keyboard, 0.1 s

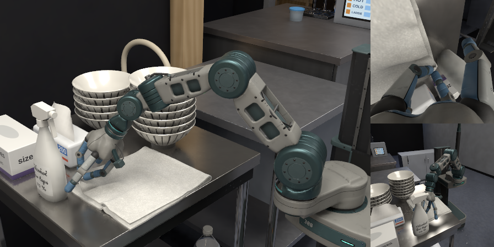R -279 696 1133, -56 83 4, -79 -55 26, 0, tips 0 -9 159, 97 0 156, 0 9 159, -98 0 156. Camera 1583, 0 43 90, 100 -1 0

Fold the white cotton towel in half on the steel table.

> a5 f9 s1
